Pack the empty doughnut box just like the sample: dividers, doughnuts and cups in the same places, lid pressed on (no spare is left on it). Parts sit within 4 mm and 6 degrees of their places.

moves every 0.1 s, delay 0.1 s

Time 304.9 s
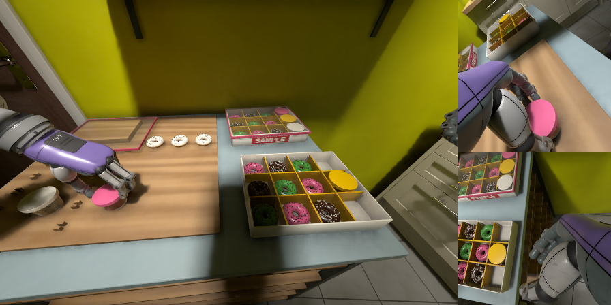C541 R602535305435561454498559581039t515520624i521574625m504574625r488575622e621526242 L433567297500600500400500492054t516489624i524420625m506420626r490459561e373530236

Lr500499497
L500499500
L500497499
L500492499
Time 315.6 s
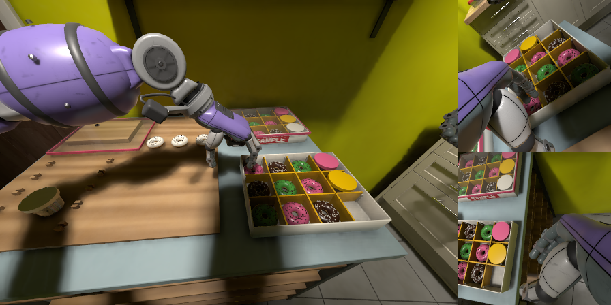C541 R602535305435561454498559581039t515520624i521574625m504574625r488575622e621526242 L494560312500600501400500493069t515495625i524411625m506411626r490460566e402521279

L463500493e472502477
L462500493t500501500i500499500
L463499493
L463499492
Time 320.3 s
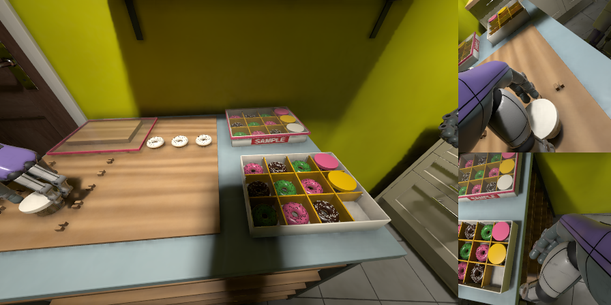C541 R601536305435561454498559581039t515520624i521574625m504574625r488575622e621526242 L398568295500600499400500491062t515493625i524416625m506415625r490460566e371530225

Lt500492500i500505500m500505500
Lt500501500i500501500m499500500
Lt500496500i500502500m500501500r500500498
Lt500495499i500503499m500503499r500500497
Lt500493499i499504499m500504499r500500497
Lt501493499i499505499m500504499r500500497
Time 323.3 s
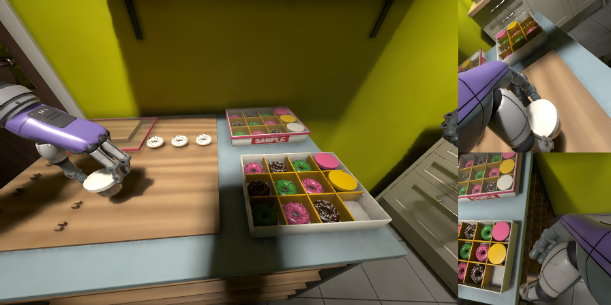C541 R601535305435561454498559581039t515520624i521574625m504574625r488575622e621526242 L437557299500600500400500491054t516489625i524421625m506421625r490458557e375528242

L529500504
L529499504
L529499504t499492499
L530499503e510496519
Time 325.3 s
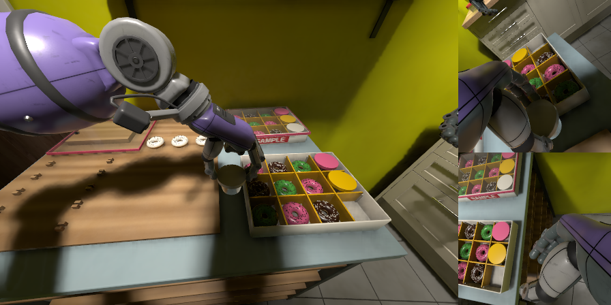C541 R601536305435561454498559581039t515520624i521574625m504574625r488575622e621526242 L501556300500600500400500493054t515489624i524421625m506421626r490458557e408521283

L530500496e523493512
L530500496
L529500495
L530501494
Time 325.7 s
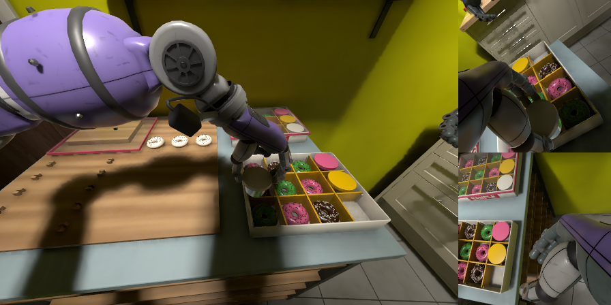C541 R601536305435561454498559581039t515520624i521574625m504574625r488575622e621526242 L514557299500600500400500493054t515489625i524421625m506421626r490458557e419519288

L530501495
L529501495e526495508
L529500495
L529499495
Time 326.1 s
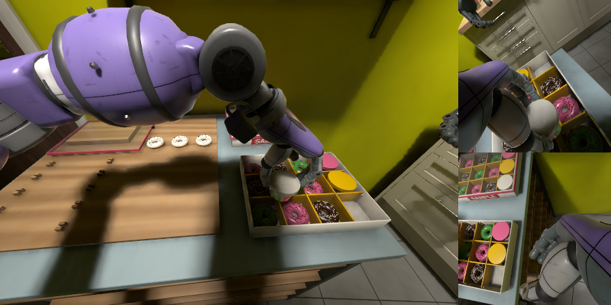C541 R602535305435561454498559581039t515520624i521574625m504574625r488575622e621526243 L526556296500600500400500493054t515489625i524421625m506421626r490458557e430516291

L529499495
L528500496e527494503
L528500496
L529499496501501499500
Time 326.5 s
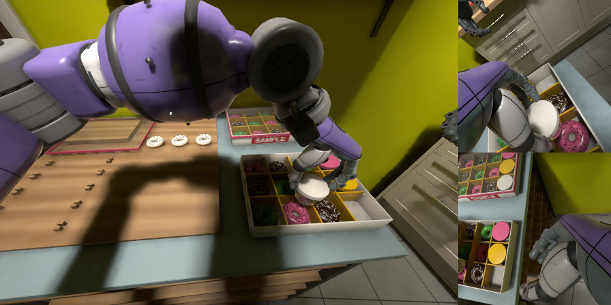C541 R601536305435561454498559581039t515520624i521574625m504574625r488575622e621526242 L539557295500600500400500493053t516489625i524421625m506421626r490458557e442515293

L529500496
L529499496e528494499
Re499500500 L530499496500500500500e529486496
L531499497
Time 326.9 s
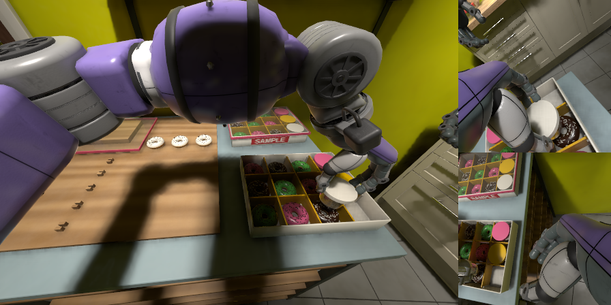C541 R601536305435561454498559581039t515520624i521574625m504574625r488575622e621526242 L551557293500600500400500494053t516489625i524421625m506421626r490458557e455513293

L529502497e528494495
L527507496
L519511497
L510515499
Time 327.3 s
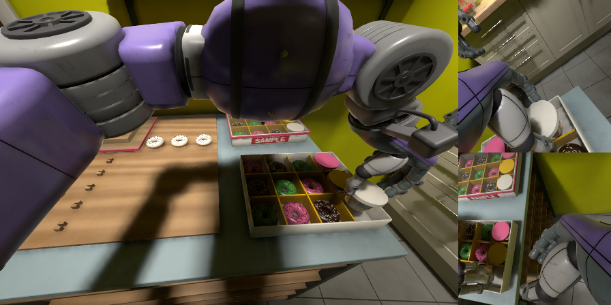C541 R601535305435561454498559581039t515520624i521574625m504574625r488575622e621526242 L563558291500600500400500494053t516489625i524421625m506421626r490458557e465512291

L502515500
L499511500
L499506499
L500503500
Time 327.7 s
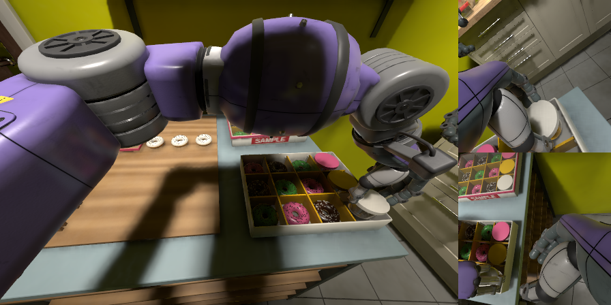C541 R601535305435561454498559581039t515520624i521574625m504574625r488575622e621526242 L564563291500600500400500494053t516489625i524421625m506421626r490458557e466514291

hold
hold
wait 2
L499502500
L499503500
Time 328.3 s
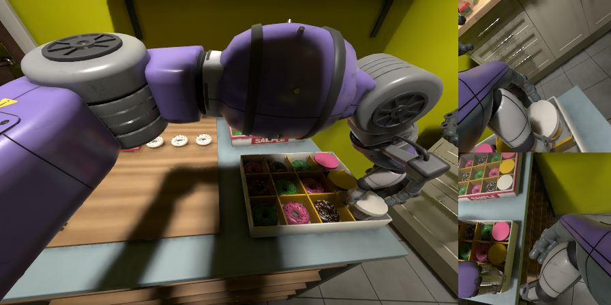C541 R602535305435561454498559581039t515520624i521574625m504574625r488575622e621526242 L565564291500600500400500494053t516489625i524421625m506421626r490458557e466514291

L500504500
hold
hold
L500500499
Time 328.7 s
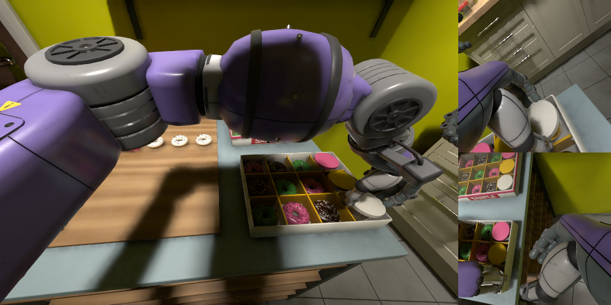C541 R602535305435561454498559581039t515520624i521574625m504574625r488575622e621526242 L564565291500600500400500494053t516489625i524421625m506421626r490458557e466515292

hold
L500500500
Lt500494500i499503500m500503499
Lt500495500r500500501
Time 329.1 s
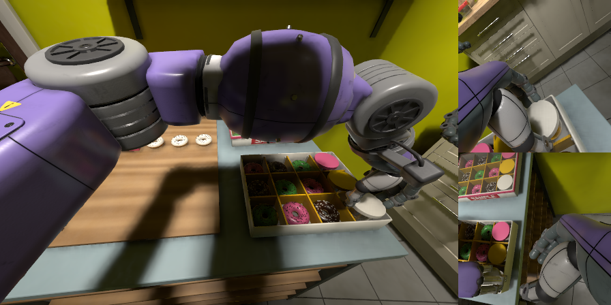C541 R602535305435561454498559581039t515520624i521574625m504574625r488575622e621526242 L564565291500600500400500494054t516489625i524421625m506421625r490458557e466515292

L500501500t500496500i499502500m500502499r500500502
Lt500496500r500501503
Lt500497500i500502500m500501500r500501503
hold
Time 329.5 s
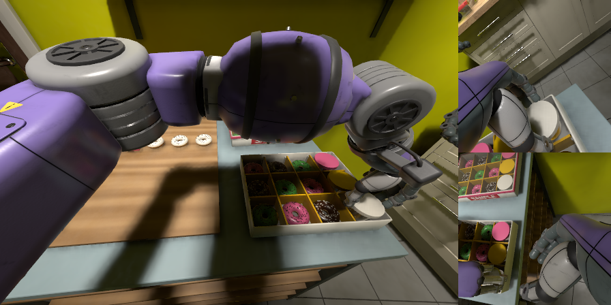C541 R602535305435561454498559581039t515520624i521574625m504574625r488575622e621526242 L564565291500600500400500494054t515490625i524421625m506421625r490459560e466515292

Lr500500502
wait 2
Lt500499500i500501500m500501500
Lt500499500i499500500m500501500r500500499
Lt500501500i500499500m500499500
Lt500502500i500498500m500498500
Lt500503500i500497500m500497500
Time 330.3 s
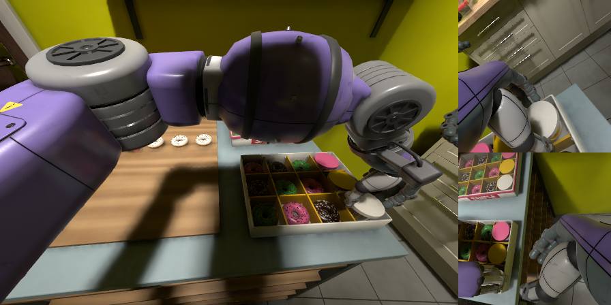C541 R602535305435561454498559581039t515520624i521574625m504574625r488575622e621526242 L564565291500600500400500494056t515491625i524420625m506420625r490459561e466515292

Lt500503500i500496500m500496500
Li500494500m500494500r500501502
Lr500501504
hold
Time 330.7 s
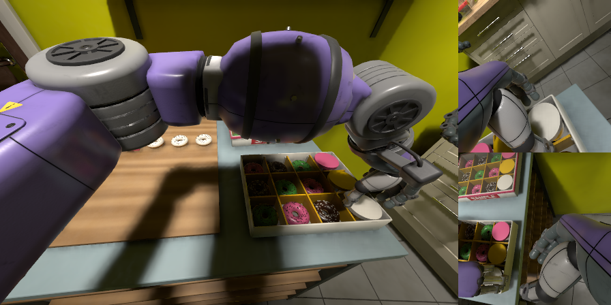C541 R602535305435561454498559581039t515520624i521574625m504574625r488575622e621526242 L564565291500600500400500494065t515494625i524414625m506414625r490459562e466515292

Lr500500503
hold
hold
L500496500
L499492500
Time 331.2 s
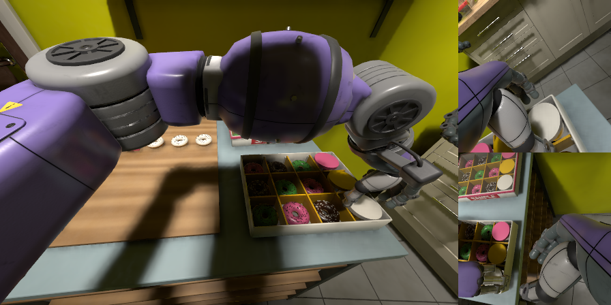C541 R602535305435561454498559581039t515520624i521574625m504574625r488575622e621526242 L564565291500600500400500494067t515494625i524413625m506413625r490460566e466515292

L494486501500499500500
L487483503500498500500m500499500
L477487508500495500500e477488501
L468495513500493500500t500501500i500499500
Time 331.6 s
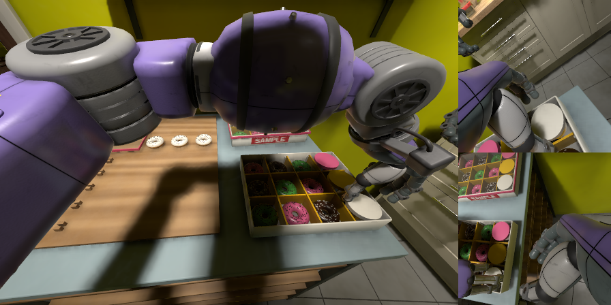C541 R601535305435561454498559581039t515520624i521574625m504574625r488575622e621526242 L561559292500600500400500492067t515494625i524413625m506412625r490460566e460511292

L464499514500492500500
L463500513499492500500i500498500m500499500
L464500512499492500500i500499500e466494498
L465500512500492501500t500501500i500499500m500499500
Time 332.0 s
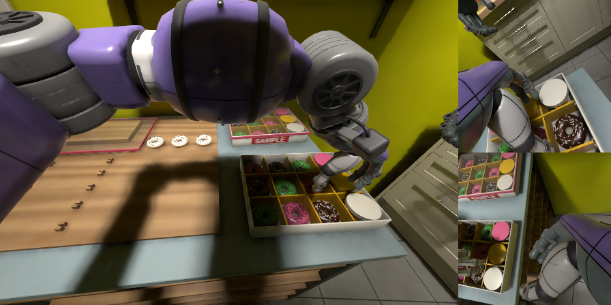C541 R602536305435561454498559581039t515520624i521574625m504574625r488575622e621526242 L546559298501600500402501480069t515495625i524411625m506411625r490460566e445510292

L464499512500492501500
L464500512500492500500t500502500i500499500m500499500
L463501512500492500500
L464501512500492501500i500499500m500499500
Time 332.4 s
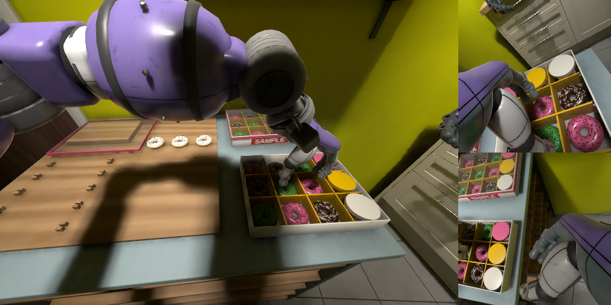C541 R601536305435561454498559581039t515520624i521574625m504574625r488575622e621526242 L530559303501600501405501468071t515496625i524410626m506411625r490460566e430510290

L465500512499492501500m500499500e470498490
L466500511499492500500t500501500i500499500m500499500
L465500512500492500500i500499500m500499500
L464500512500492501500i500499500m500499500
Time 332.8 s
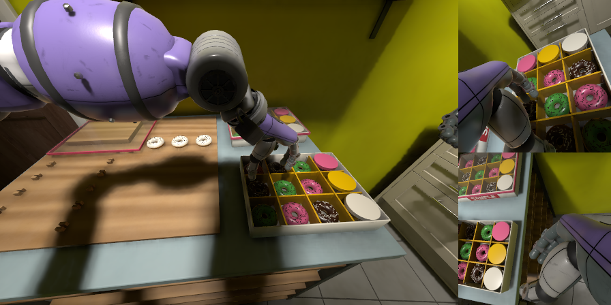C541 R601536305435561454498559581039t515520624i521574625m504574625r488575622e621526242 L515560308501600500410501457073t515497625i524410626m506410625r490460566e417510285

L463499513500492501500i500499500m500499500e472500485
L464499512500492500500t500501500i500499500m500499500
L463499512500492500500m500499500
L464498511500492500500t500502500i500499500m500499500
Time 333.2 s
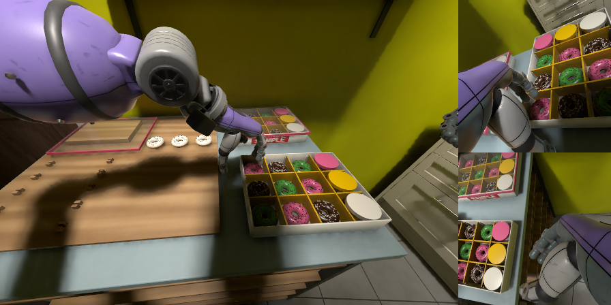C541 R602535305435561454498559581039t515520624i521574625m504574625r488575622e621526242 L499559313501600500416501446075t515498625i524409626m506408625r490460566e405511278

L464499512500492501500m500499500
L463500512500492501500i500499500m500499500e478502482
L464501512499492500500i500499500m500499500
L463500512500492500500t500501500i500499500m500499500
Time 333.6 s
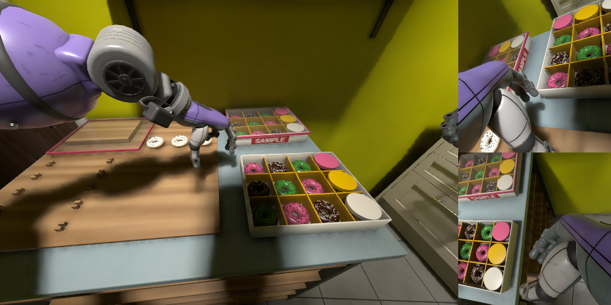C541 R601536305435561454498559581039t515520624i521574625m504574625r488575622e621526242 L484559318500600500422500437077t515500625i524408626m506407625r490460566e395513271

L463500513500492500500i500499500m500499500
L465498513500492500500i500499500m500499500
L468499511500492501500m500499500e489500486
L472499509500493501500
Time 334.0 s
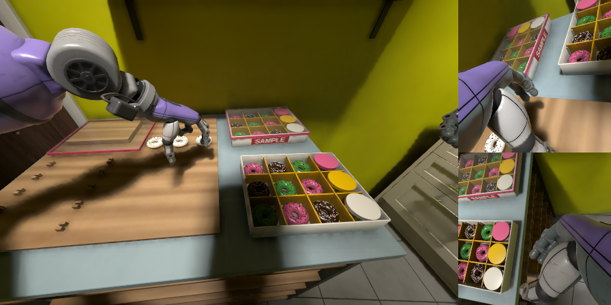C541 R602536305435561454498559581039t515520624i521574625m504574625r488575622e621526242 L468559323501600500430501428079t515500625i524406626m506406625r490460566e388515264

L481500506500496500500
L488500504500498500500
L495501501
L498500500
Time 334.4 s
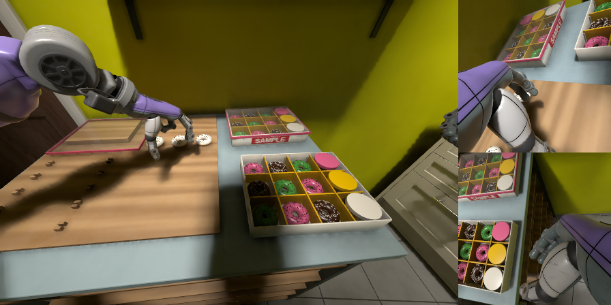C541 R602535305435561454498559581039t515520624i521574625m504574625r488575622e621526242 L461558326500600500434500425080t515501625i524406626m506406625r490460566e386515261

hold
L500500500500499500500
hold
hold
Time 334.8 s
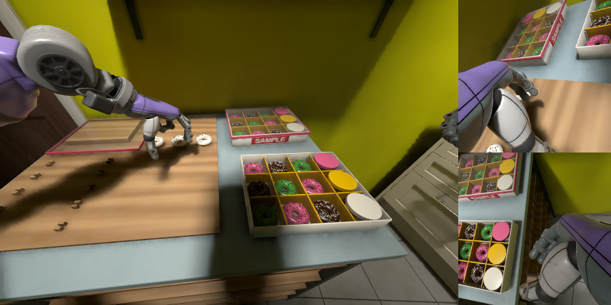C541 R601535305435561454498559581039t515520624i521574625m504574625r488575622e621526242 L461558325500600500435500424080t515501625i524406626m506406625r490460566e386515261

hold
B500503500
B500509500
B500516500
L498500500 B500522500
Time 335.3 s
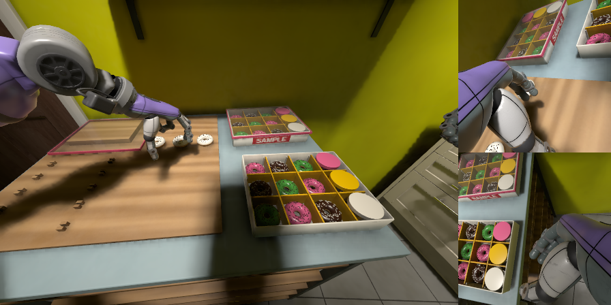C541 R601535305435561454498559581039t515520624i521574625m504574625r488575622e621526242 L461558325500600500435500424080t515500625i524406626m506406625r490460566e386515261

B500528500
B500532500
B499533500
B499534500
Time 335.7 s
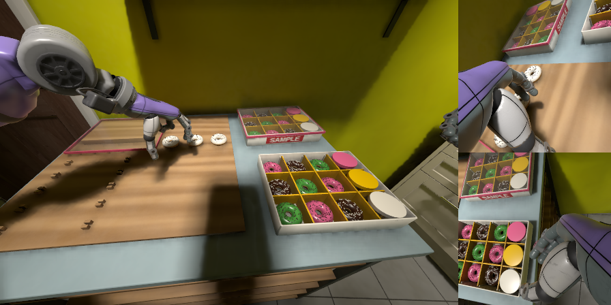C541 R602535305435561454498559581039t515520624i521574625m504574625r488575622e621526242 L461558325500600500435500424080t515501625i524406626m506406625r490460566e387515261

B500535500
B500534500
B500531501
B500527501
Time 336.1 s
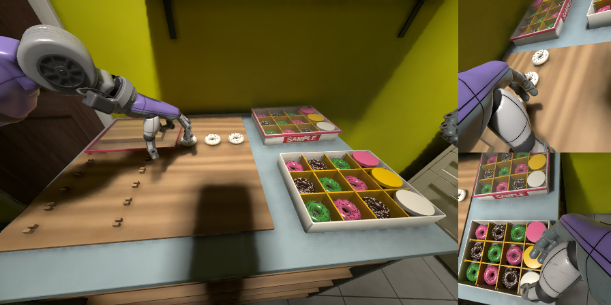C541 R602535305435561454498559581039t515520624i521574625m504574625r488575622e621526242 L461558325500600500435500424080t515500625i524406626m506406625r490460566e387515261

B500522500
B500516499
B500509500
hold
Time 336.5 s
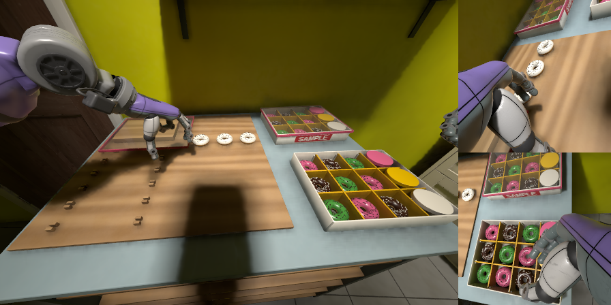C541 R602535305435561454498559581039t515520624i521574625m504574625r488575622e621526242 L461558326501600500435500424080t515501625i524406626m506406625r490460566e387515261

hold
R497501501501500499500 L498500501500499500500
R492502503502500498500t500499500i500501500m500501500 L495500502
R483504507503500495500 L491500503500497500500
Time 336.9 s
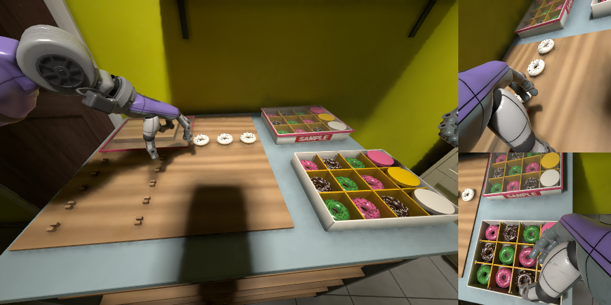C541 R600536306436562455499557582040t515520624i521574625m504574625r488575622e621526242 L460558326500600500436500423080t515501625i524406626m506406625r490460566e386516260

R476507510504499493500i500501500r500501500 L487500504500495500500
R471509513506499492500t500499500 L484500506500494500500
R467510514507500491500t500499500i500501500m500501500 L482501507500494500500
R465510514507500490500 L481501507500493500500
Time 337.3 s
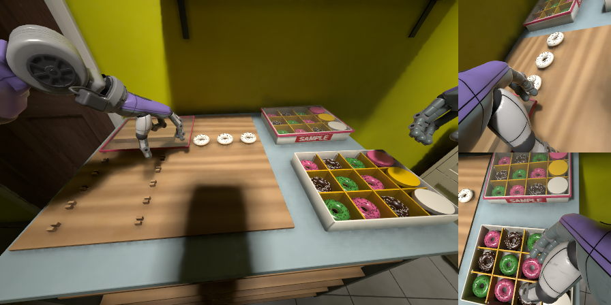C541 R589540311444573460505551586042t515519624i521575625m504575625r488576622e621526243 L454558328501600500442500419080t515501625i524406626m506406625r490460566e384517258

R466509514507499490500t500498500i500502500m500501500r500501500 L480500508500493500500
R466509514508499490500 L480500508500493500500
R466509514508500490500m500501500r500501500 L481501508500493500500
R466509514507500490500 L482500508500494501500
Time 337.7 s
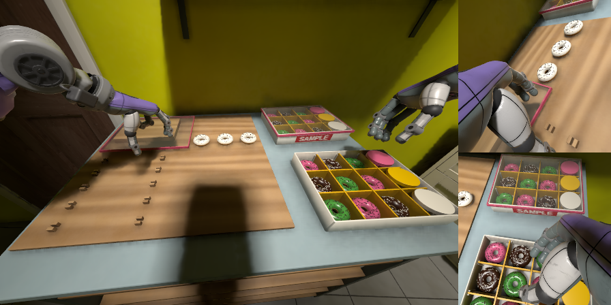C541 R575544317457584468511540591045t514517624i521577625m504576625r488577622e620526248 L445558331501600500451500413080t515501625i524406626m506406625r490460566e382518256

R464510516507499490500t501499500i500501500m500501500r500501500 L481499508500494501500
R465510515507499491500m500501500e491497522 L481500507500493500500e498498495
R464510515507499490500t500499500i500501500m500501500r500502500 L480500507500493500500
R464508514508500490500t500499500m500501500r500501500 L481499507500493500500
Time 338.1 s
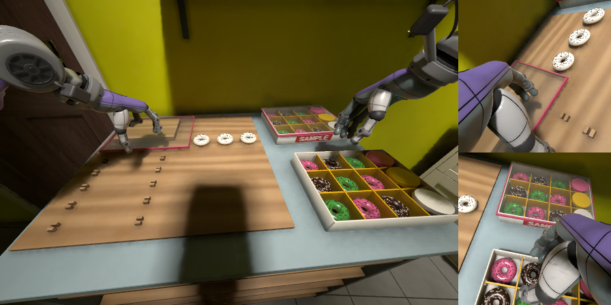C541 R560549324470593476515529595046t515516624i521578625m504578625r488578622e615526258 L437558335500600500459500409080t515501625i524406626m506406625r490460566e381518254

R462509514508499490500t500498500i500501500m500501500r500501500 L482500507500493500500
R464509514507499490500t500499500m500501500r500501500 L482501508500493500500
R465509514507499491500t500499500i500501500m500501500 L482500508500493501500
R464508515507499492500e476495530 L481500509500492501500
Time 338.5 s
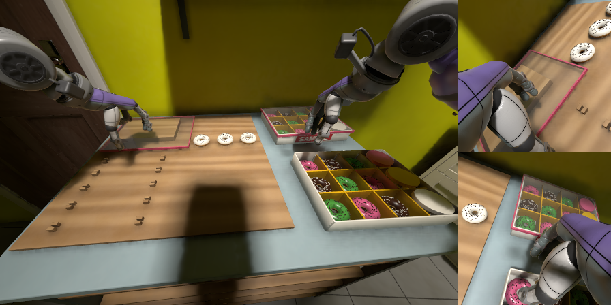C541 R545553330485598486517516597049t515515624i521579625m504579625r488579622e607525271 L429558338500600499469500405080t515501625i524406626m506406625r490460566e381518253

R464508516506499493500 L481500509500492500500
R466507516504499495500 L482501509500492500500
R466507517502498498500 L482501509500492500500e500497499
R467507517501498499500 L482501510500493500500
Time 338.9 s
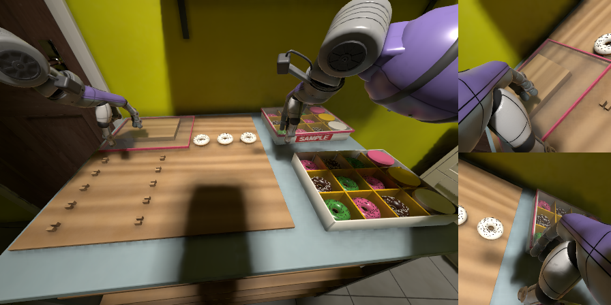C541 R531556337492599492516509598049t515515624i521579625m504579625r488580622e596524283 L422559342500600499480499402080t515500625i524406626m506406625r490460566e381518253

R467506517502497499500 L481500510501494500500
R466505517502497499500 L482503510500494501500
R467503518502498499500 L483502510500494500500
R467502518502498499500 L484502511500494500500
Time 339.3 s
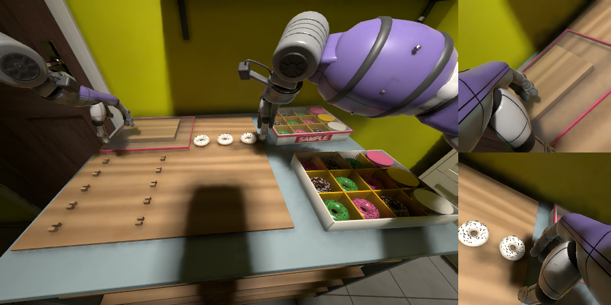C541 R516558345494600494512507599049t515515624i521579625m504579625r488580622e583524291 L414560346500600499490499401080t515501625i524406626m506406625r490460566e381519254

R466502517502498499500 L484502512500494500500
R466503517502498499500 L484502512500494501500
R466504516502497499500 L484502512501494501500
R466504516 L484502513501494500500
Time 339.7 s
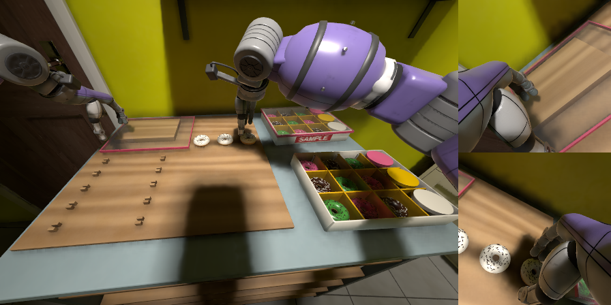C541 R502559352496600495509505600049t515515624i521579625m504579625r488580622e569524297 L407561351500600499498499400080t515500625i524406626m506406625r490460566e383519256

R466504516502498499500 L485502513500494500500
R465504516502497499500 L485502513500493500500
R466503517502497499500 L484502513500493500500
R467502517502498500500 L484502512500493500500
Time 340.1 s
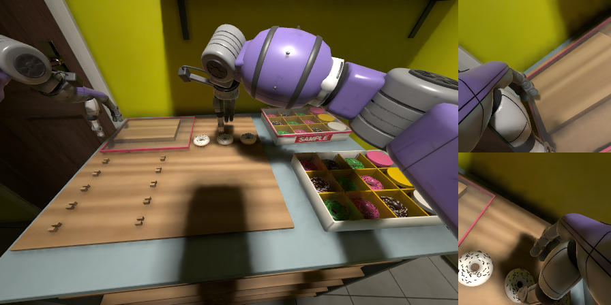C541 R488561359498600497505503600049t515515624i521579625m504579625r488580622e554524301 L400561357501600499508499400080t515500625i524406626m506406625r490460566e385519260

R466502517502498500500 L484503512501493501500
R466503517502498499500 L485506512501495501500
R467505517502498499500 L487509511500496500500e506500508
R473510515502498499500 L490510509
